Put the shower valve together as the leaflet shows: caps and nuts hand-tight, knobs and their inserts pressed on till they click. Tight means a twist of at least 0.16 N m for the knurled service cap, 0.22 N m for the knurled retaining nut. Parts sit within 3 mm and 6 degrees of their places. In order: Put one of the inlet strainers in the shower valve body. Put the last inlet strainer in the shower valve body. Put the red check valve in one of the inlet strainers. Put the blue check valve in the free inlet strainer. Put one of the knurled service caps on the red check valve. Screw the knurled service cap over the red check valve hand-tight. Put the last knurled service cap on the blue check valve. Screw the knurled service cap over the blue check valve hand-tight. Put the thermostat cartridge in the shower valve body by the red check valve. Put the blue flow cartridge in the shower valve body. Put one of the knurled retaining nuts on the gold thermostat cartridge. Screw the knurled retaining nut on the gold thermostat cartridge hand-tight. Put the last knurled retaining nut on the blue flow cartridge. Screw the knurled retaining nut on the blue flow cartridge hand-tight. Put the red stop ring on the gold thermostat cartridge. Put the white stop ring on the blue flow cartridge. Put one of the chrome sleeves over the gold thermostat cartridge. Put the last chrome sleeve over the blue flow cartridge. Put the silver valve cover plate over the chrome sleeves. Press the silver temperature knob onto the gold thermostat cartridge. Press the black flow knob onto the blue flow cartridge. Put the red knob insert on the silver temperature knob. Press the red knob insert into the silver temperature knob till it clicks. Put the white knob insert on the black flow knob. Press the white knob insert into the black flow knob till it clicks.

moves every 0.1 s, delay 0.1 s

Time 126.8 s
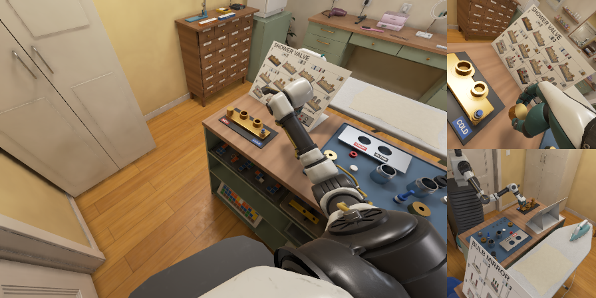C550 R565627397500600500540500592027t516524624i524567625m507567625r490543556l478542551e574609301 E475550

R481497498500496500500
R469498498500493500500
R462499498500492500500
R462502498500492500500
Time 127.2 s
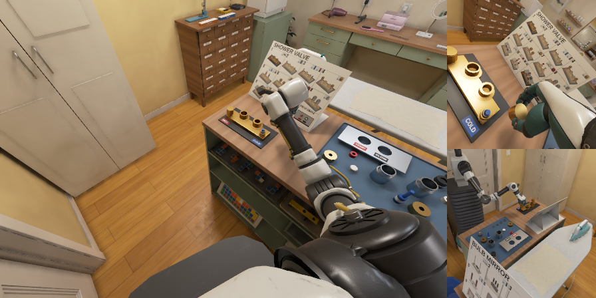C550 R554627396500600500533500594027t516524624i524566625m507567625r490543556l478542551e565612302 E475550

R469506498500493500500
R481510499
R492511499
R498508498
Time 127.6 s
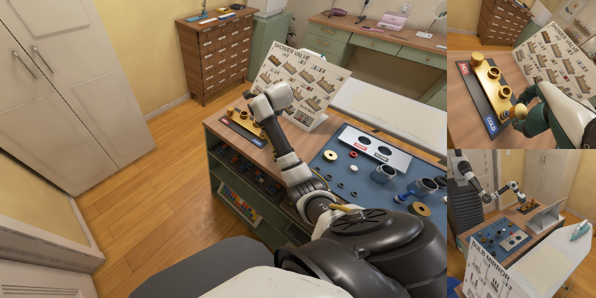C550 R546630396500600500527500596027t516524624i524567625m507567625r490543556l478542551e558615301 E475550

R500504498
R499501499
R499500499
hold
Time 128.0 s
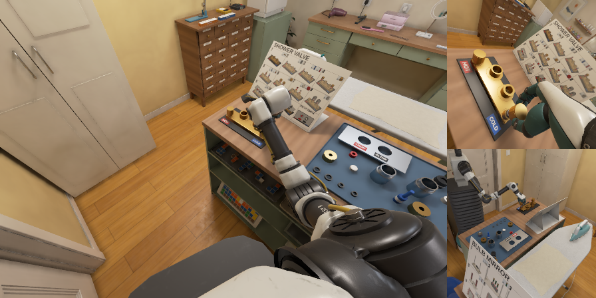C550 R546633396500600499527501596027t516524624i524566625m507567625r490543556l478542551e558616301 E475550

hold
R499503501501500500500
R498510503
R498514502m499483492
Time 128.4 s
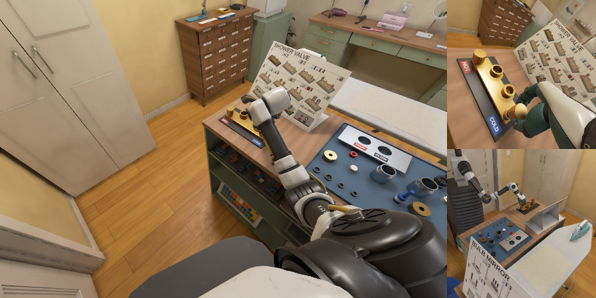C550 R546635397500600500527500596027t516524624i524566625m507567625r490543556l478542551e557616300 E475550

R499514500
R499512499
R499509498
R499504498
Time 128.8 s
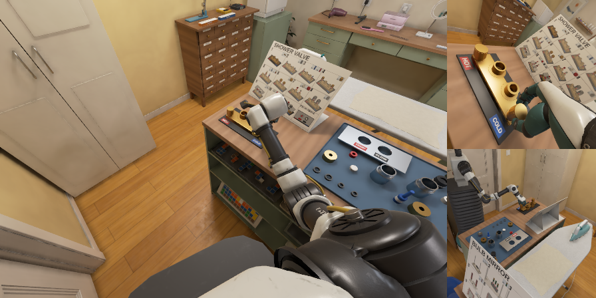C550 R546641397500600500527500596027t516524624i524566625m507567625r490543556l478542551e556617299 E475550

hold
hold
R500499499500523500500
R500499499500546500500
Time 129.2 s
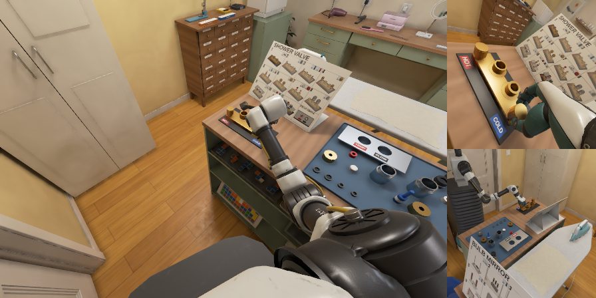C550 R546641397500600500535500594027t516524624i524566625m507567625r490543556l478542551e553618299 E475550

R499499499500560500500
R499499499500562499500
R499499498500562499500i499488497
R499499498500559499500
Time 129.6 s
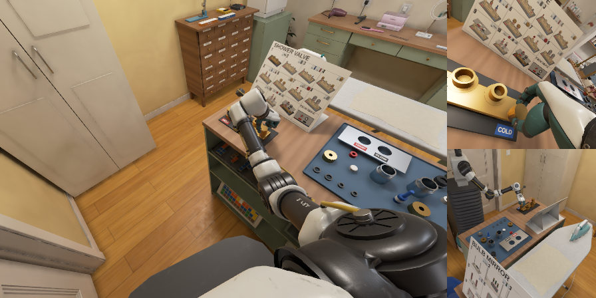C550 R546641397500600501596500529027t515524624i524566625m507567625r490543556l478542551e535611310 E475550

R499499498500551500500
R499498498500543500500
R499499498500537500500
R498499498500530500500
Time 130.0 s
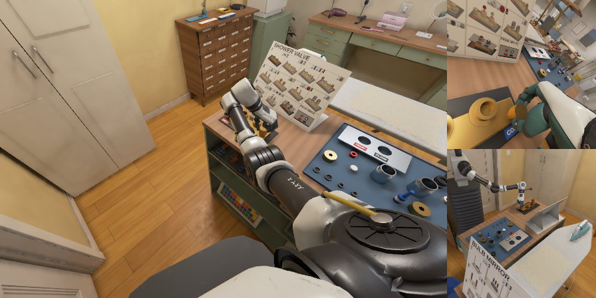C550 R546641397501600501597500478027t515524624i525566625m507567625r490543556l478542551e527595322 E475550

R498498498500517501500
hold
hold
hold
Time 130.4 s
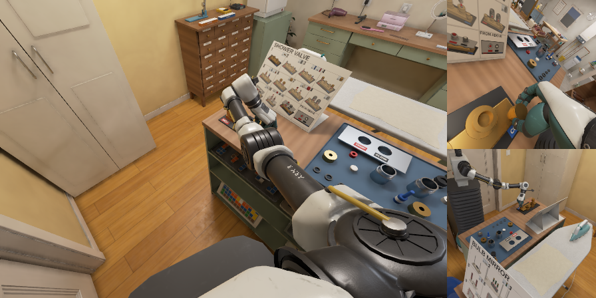C550 R546641397500600501593500463027t515525624i525566625m507568625r490543556l478542551e525589325 E475550

R498499498500499500500t502517495i498493498m499490496
Rt500502500i500499500m500499500
R498499499t500498500i500502500m500502500
R499499499500496501500t500496500i500503500m500503500
R499499499500485501500t500491500i500510500m500508500r500499502l500499501
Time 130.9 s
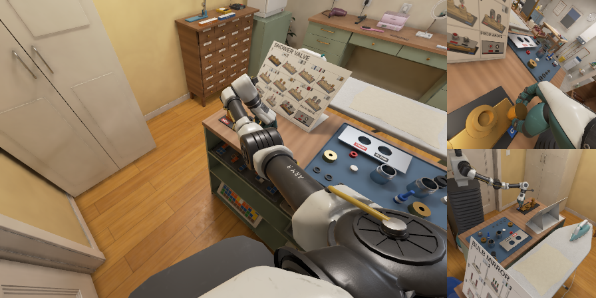C550 R546641397500600501594500465032t515523624i525570626m507571625r490543556l478542551e525590325 E475550

R500499498500474500500t500493500i499510500m500509500r500499504l501498503
R500499498500467500500i499507499m499507500l501497504
R500498498500460500500t500499500i499501500m499501500r500499506l501499505
R500498498500452500500l500499504
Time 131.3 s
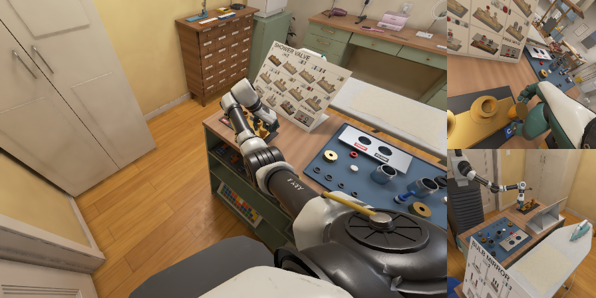C550 R546641397500600500600500506048t515516624i524578625m506579625r490541560l479539555e530604316 E475550

R500498498500446499500t500501500m500498500r500500504
R500498498501442499500r500500502l500500502
R500498499501441500500r500500502
R500498499500440500500l500500502
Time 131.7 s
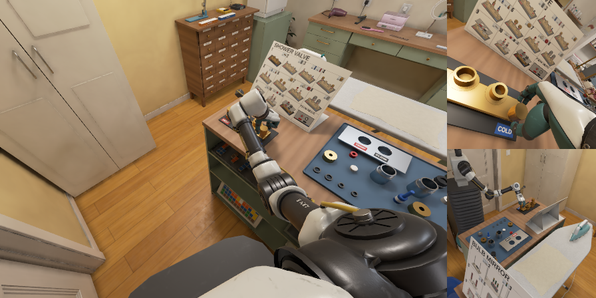C550 R546641397500600500568500573046t515517624i524577626m506577625r490541565l479539558e544617303 E475550

R500498499500441500500r500500502
R500498499500441500500
R499498499500442501500
R499498499500443501500
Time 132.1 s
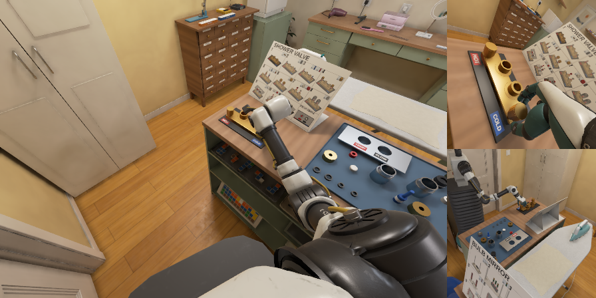C550 R546641397501600500494500600045t515517624i524577626m506577625r490541566l478539560e565615298 E475550

R500497499500445501500
R500497499500448501500
R500497500500450501500
R500498500499450501500
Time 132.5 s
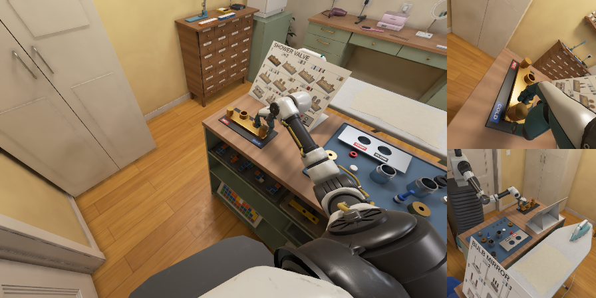C550 R545641397502600501430501571045t515517624i524577626m506577625r490541566l478539560e575606303 E475550

R500497500499450501500
R500497500500455501500
R499497499500462501500
R499498498500467500500
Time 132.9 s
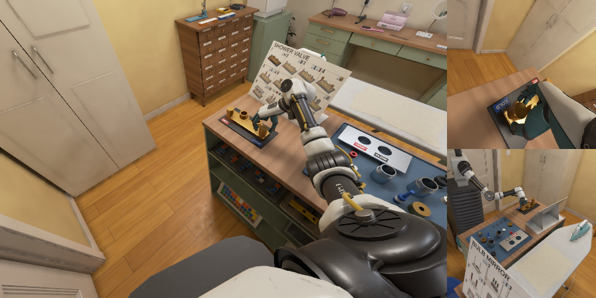C550 R546642397500600501401500513045t515517624i524577626m506577625r490541566l478539560e566597316 E475550

R499497498500469500500t500502500i500496500m500498500
R499497498500477500500t500512500i500487500m500488500
R498496498500488500500i500487500
R499497497500496499500t500511500i500493499m500489500
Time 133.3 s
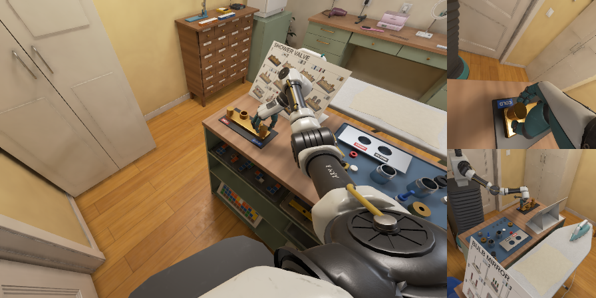C550 R546641397500600501401500487031t515523625i524569626m506569625r490541566l478539560e557587325 E475550

R500498497t500501500i499496499m500499500
R500498497500499500500t501514496i498491497m500495497r500500498l501500499
Rt502524492i498485496m499490495r500500497l501500497
R500498498500507500500t502525492m499489495
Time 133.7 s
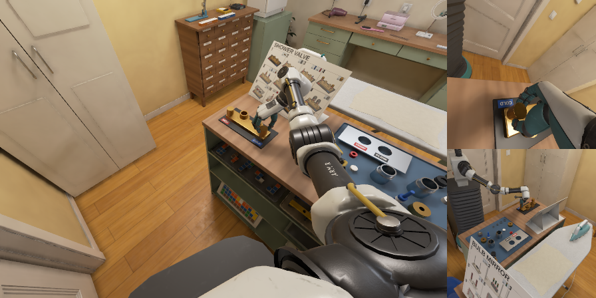C550 R546641397500600500401500486029t515524624i524568626m506567625r490541565l479539559e556586326 E475550

R500498498500517499500t502523493m500490496r500500497
R500498497500525499500t503521494m500492497r500500497l501501497
R500498497501527500500t504524493i497485496m500490497
R500498498501532500500t505527491i497483495m500488496r500500497
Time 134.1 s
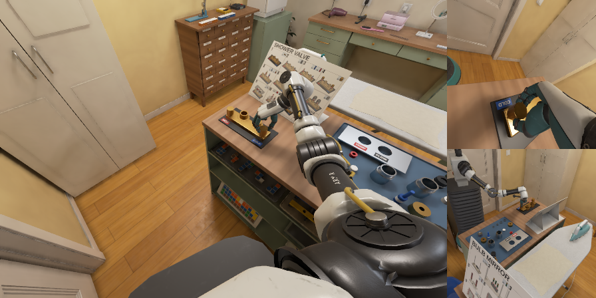C550 R546641397501600500401501514027t513525624i525567626m506567625r491541561l479540555e565596318 E475550

R500498498500540500500t506530489i497482494m500487495r499500497l500500498
R499498498500547501500l500500498
R499498498500550501500r500501497l500500498
R499498498501550500500l500501498
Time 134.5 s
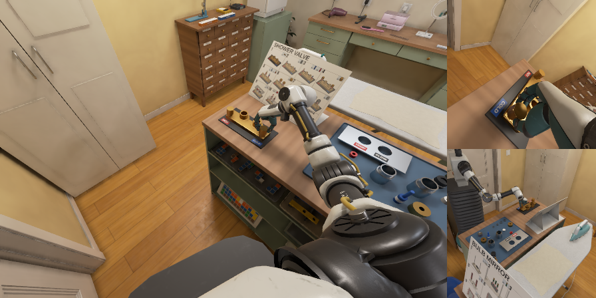C550 R546641397500600500425500566027t513525624i525567626m506567625r490541558l479540553e575605305 E475550

R498498498501552500500
R498498498501554500500
R498498499500555500500t507530490r499501499l500501499
R498498499500558500500
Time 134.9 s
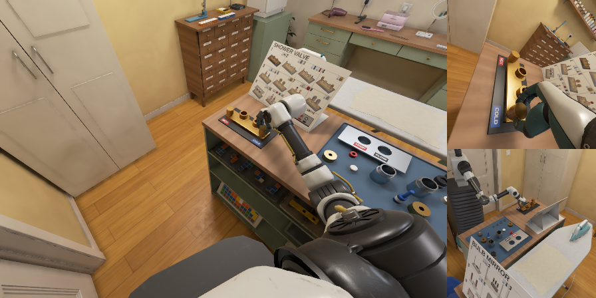C550 R546641397500600500486500599027t513525624i525567626m506567625r490542557l479541551e568614298 E475550

R498499499500560500500t508529490r499501499
R498499499500561499500t507528490i496483495r500501499
R498499500499561499500
R498499500499561499500t507527491i496484495m500488496
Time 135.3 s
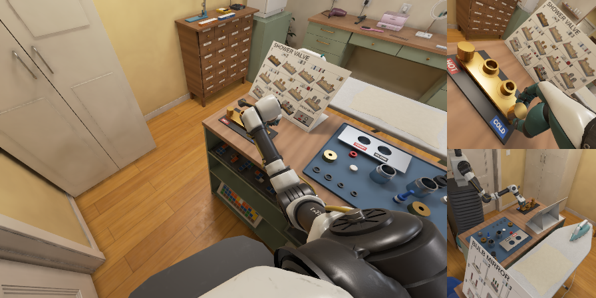C550 R546641397499600500562500578027t514525624i525567626m506567625r490543556l478542551e546617302 E475550

R498498500500560499500
R498498500500559499500
R498498500500555500500
R498498500500546500500
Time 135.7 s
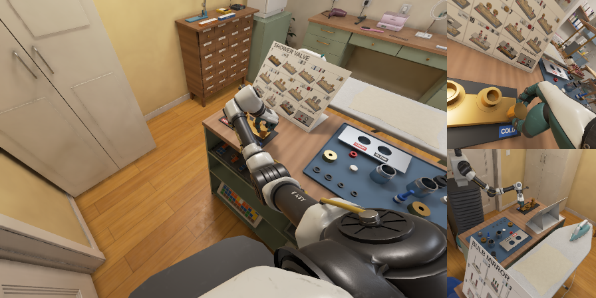C550 R546641397500600501599500511027t515525624i524567626m506566625r490543556l478542551e531606315 E475550

R498498501499538500500
R498498501499534500500
R498498500500525500500
hold
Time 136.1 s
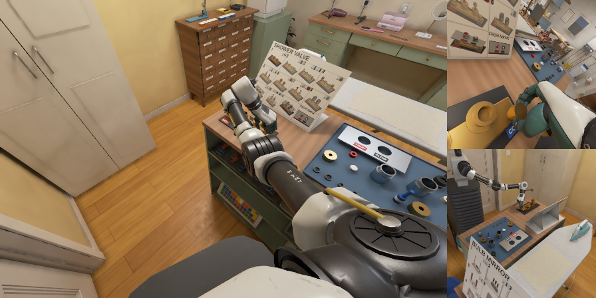C550 R546642397500600500594500466027t514525624i524567626m506567625r490543556l478542551e525590325 E475550

R499498500
Rt507528490i497483494m500487495
hold
Rt504519495i498489497m500492497
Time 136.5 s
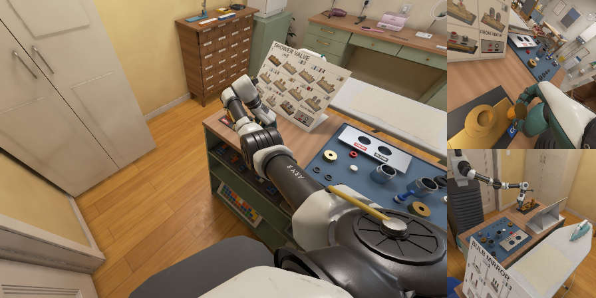C550 R546641397500600501593500464027t515525624i524567626m506567625r490543556l478542551e525589326 E475550

Rt501505499i500497499m500498499
Rt500498500i500501500m500501500
R499498500500499500500t500496500i500503500m500503500
R499498500500494500500t500494500i500507500m500506500r500500501l500500501
R499498500500483500500t501492500i500510500m501510500r500498504l500499503
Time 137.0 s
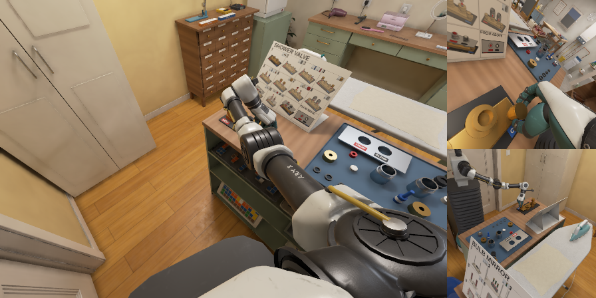C550 R546641397500600501594500466035t514521624i524571626m506571625r490543556l478542551e525590325 E475550

R499498498500472500500t500495500i500507500m501510500r500499504l501497504
R500498497500466500500i500502500m501504500r500498507l500499504
R500498497500459500500l500499503
R500498499500451500500m500498500r500500504l500500502
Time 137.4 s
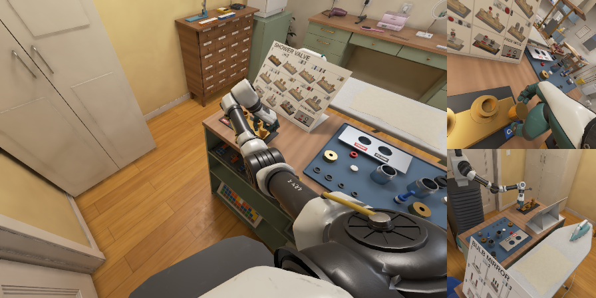C550 R546642397500600500600500509047t515516624i524577626m507579625r490540563l478540555e531605315 E475550

R500498499500445500500t500501500r500500502l500500502
R500498499500442500500r500500502
R500498498501441499500m500499500l500500502
R500498498501440500500
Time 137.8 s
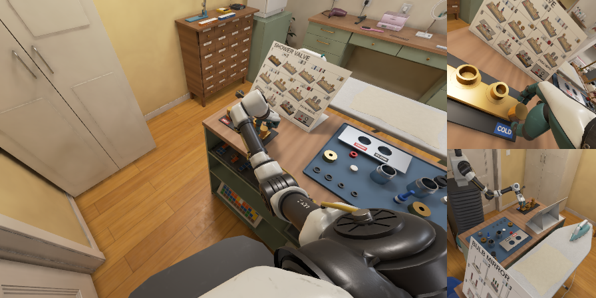C550 R546642397500600500565500576045t515517624i524577626m507577625r490540565l478540557e544617302 E475550

R499498499500440500500r500500501
R499497499500440500500l501500501
R499498499500442501500
R500498499500443501500l501500501
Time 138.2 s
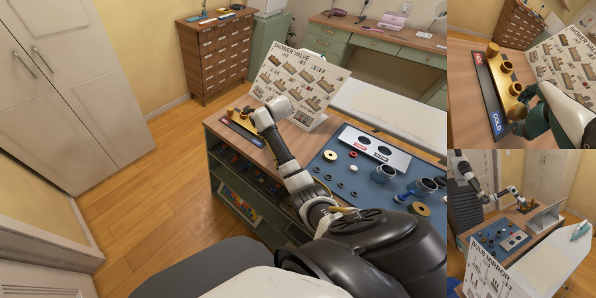C550 R546642397501600500491500600045t515517624i524577626m507577625r490540566l479539559e566615298 E475550

R500497499500445501500
R500497500500448501500
R500497500500451501500
R500497500499451501500
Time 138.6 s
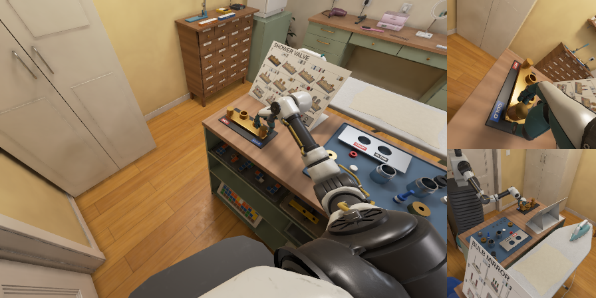C550 R546642397502600501427501569045t515517624i524577626m507577625r490540566l479539559e575606304 E475550

R500497500499451501500
R499497500499456501500
R499497499500464501500
R499497498500468500500
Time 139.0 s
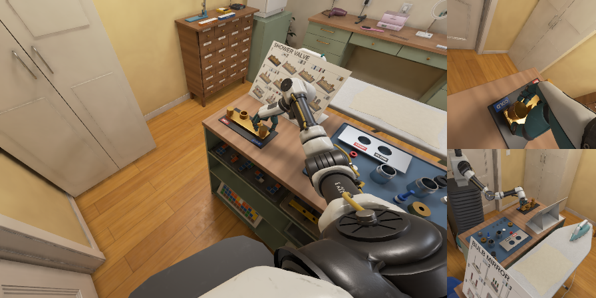C550 R546642397500600500401500516045t515517624i524577626m507577625r490540566l479539559e566596317 E475550

R499497498500471500500t500503500i500495500m500497500
R498497498500479500500t500512500i500487500m500488500
R498497498500489500500i500487500
Rt500511500i499493499m500493500
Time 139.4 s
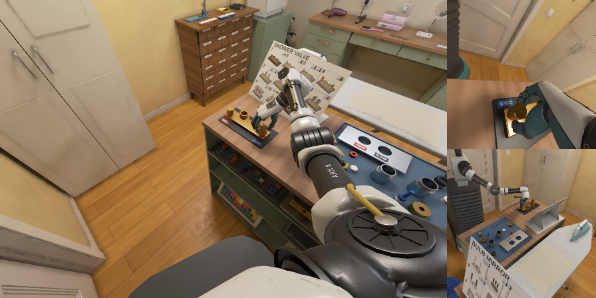C550 R546642397500600500401500487030t515523625i525569626m507568626r490540566l479539559e557587326 E475550

Rt500502500i499495499
R500498497500499499500t501514496i498490497m499494497r500500498l500500499
Rt502525492i498483495m499488495r500500497l500500497
R500498498500507500500t503531489i497481494m499485494
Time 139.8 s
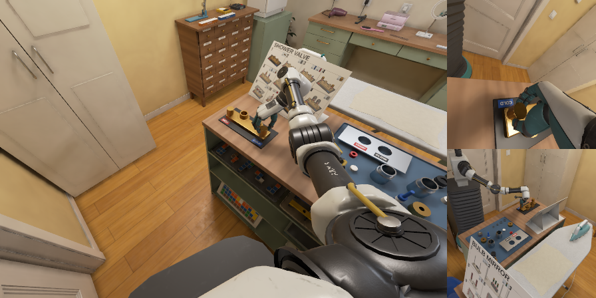C550 R546642397500600500401500486028t515524624i524568626m506567625r490540565l479539558e556586327 E475550

R501498498501518500500r500500497
R501498497501525500500t503531489i497480494r500500497l501501498
R500498498500527500500l501501498
R500498498500532500500m500485494r500500497l501501498
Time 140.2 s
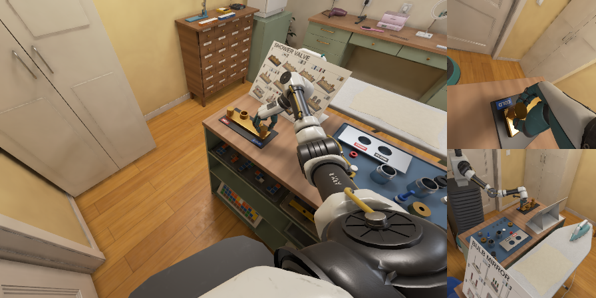C550 R546642397501600500401500514027t513525624i525567626m506566625r490540561l479540555e565596318 E475550

R500498498500540500500t505530489i497481494m500486494r500500497l500500498
R500498498501547500500t505528490i497482494m500487495l500500498
R500498498501550501500t506527491i497483495r500501497l500500498
R499498498501550501500t506526492l500501498
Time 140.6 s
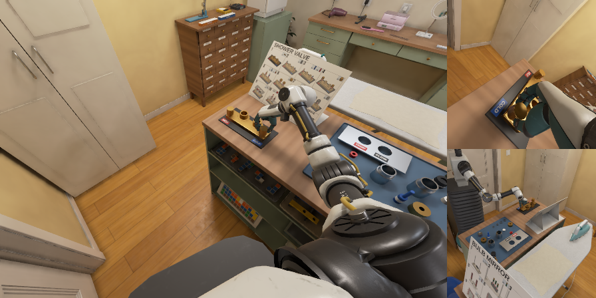C550 R546642397501600500425500566026t513525624i525567626m506567625r490540558l479540553e575605304 E475550

R499498498500551500500t506525492i496484495m500488495
R498498498500553500500t505524492r499501499
R498499498501556500500t505523493m500489496l500501499
R498499499501559500500i497484495r499501499
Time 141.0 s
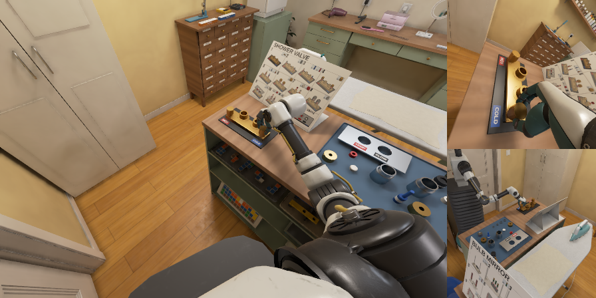C550 R546642397500600500486500599027t514525624i524567626m506566625r490542557l478542551e568614298 E475550

R498498499500560500500t505526492i497483495m499488496r500501499
R498498499500560500500t505528491
R498499499500560499500
R498499499500561499500
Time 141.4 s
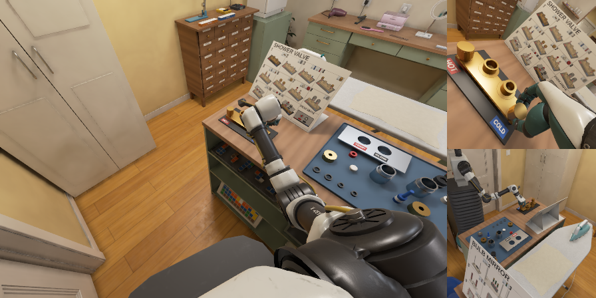C550 R546642397499600501562500578027t514524624i524567626m505566625r490542556l478542551e546617302 E475550

R498498500500560499500
R498498500500560500500
R498498500500555500500t506526492r500501500
R498498500500546499500
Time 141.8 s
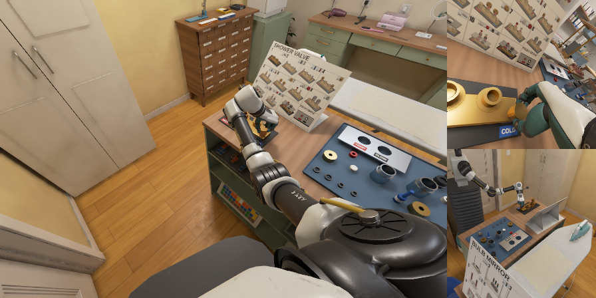C550 R546642397500600501599500512027t513524624i524567626m505566625r490543556l478542551e531606315 E475550

R498498500500539500500
R499498500500535500500
R499498500500524500500
R499498500500512500500
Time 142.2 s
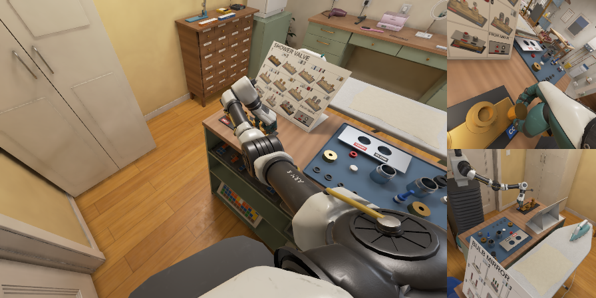C550 R546642397501600500594499466027t513525624i524567626m505566625r490543556l478542551e525590325 E475550

hold
hold
Rt506523493i498486496m501490496
Rt503511498i499493499m500495499
R499498500501499500500t500499500i500501500m500501500
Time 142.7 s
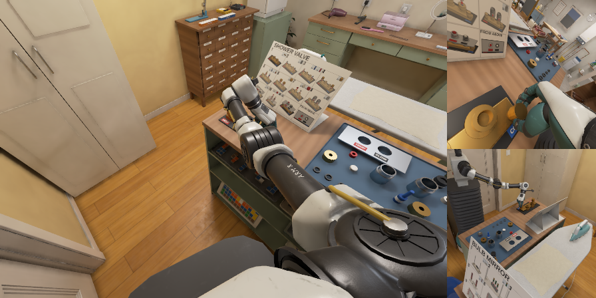C550 R546642397500600500593500464027t513524624i524567626m506566625r490543556l478542551e525589326 E475550

R499498500501496500500t500497500i500502500m499502500
R499499500501486500500t500496500i500504500m500504500
R499498499500474500500t501491500i499511499m500510500r500499502l500499501
R499498498500467500500t502493500i499509499m501510499r500500504l501498505
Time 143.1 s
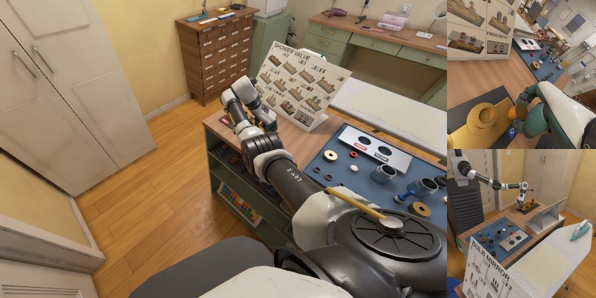C550 R546642397500600500598500481037t513520624i524572626m505572626r490543556l478542551e527596321 E475550

R499498497500460500500t502496500i500505499m501507499r500499504l500498504
R500498498500452500500t501500500m501501500r500497505l501498504
R500498498500445500500t501501500i500499500r500497504l500499504
R500498498501442500500r500498504l500499504
